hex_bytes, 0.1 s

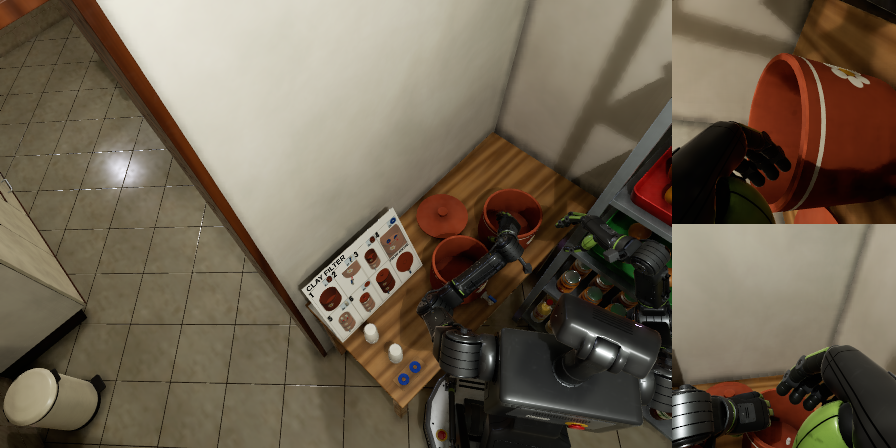R 490 1227 576, -54 83 17, -11 -27 96, 52, tips 15 13 124, 21 80 126, 4 80 125, -13 81 122, -27 83 109. L 375 1482 730, -35 84 42, -73 4 -69, 52, tips 15 -13 124, 21 -80 125, 4 -80 125, -13 -81 122, -28 -83 109. Base. Camera 1645, -11 88 47, 99 13 0

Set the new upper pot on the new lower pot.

8008008008008008007518008008008008008008008008008008008008008008007A77EC7FC87E7FD8A6746800800800800800800800800800800800800800800800800800800
